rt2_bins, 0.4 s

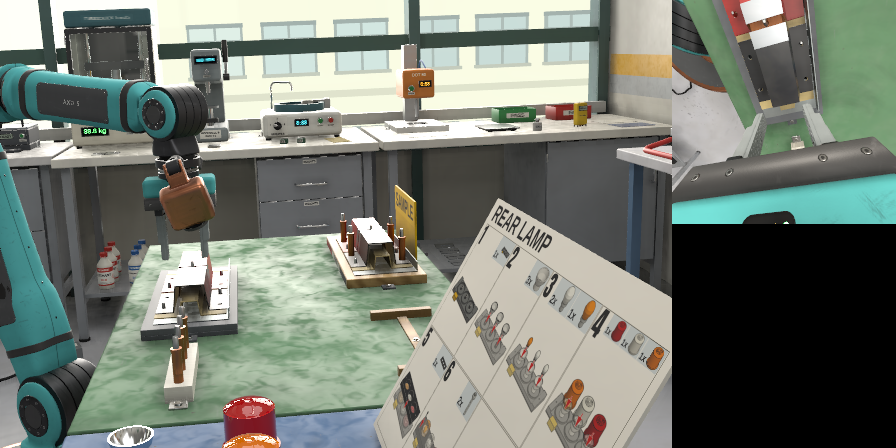R 381 -129 124, 0 0 -100, 96 29 0, 52. Camera 869 -1365 442, -18 96 -21, 98 18 -4

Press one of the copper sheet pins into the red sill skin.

0 145 78 127 128 129 128 173
